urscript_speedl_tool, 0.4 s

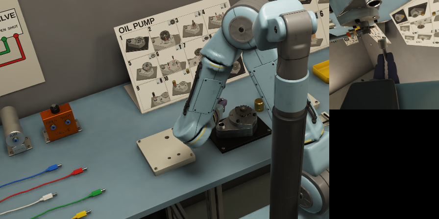R 66 831 1068, 46 27 85, -87 -4 49, 6. Camera 972, -7 61 79, 99 12 0

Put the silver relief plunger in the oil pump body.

speedl(in_tool([0.095, 0.008, 0.013, 0.00, -0.10, -0.06]), a=5)
rq_move(254)
